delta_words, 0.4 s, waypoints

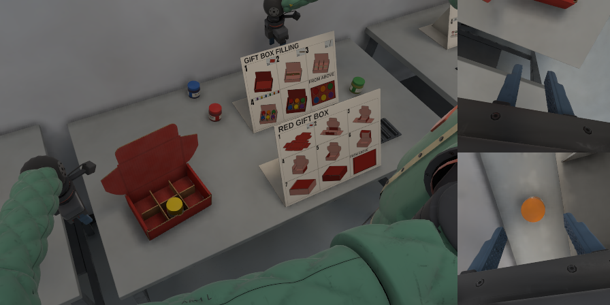R 236 913 1255, 19 98 9, 44 0 -90, 80. L -353 858 440, 11 99 8, 57 0 -82, 32. Base. Camera 1076, 3 80 61, 100 -4 0

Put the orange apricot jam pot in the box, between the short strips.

R right 2 down 16 away 2 open 3 L right 0 tipaway 0
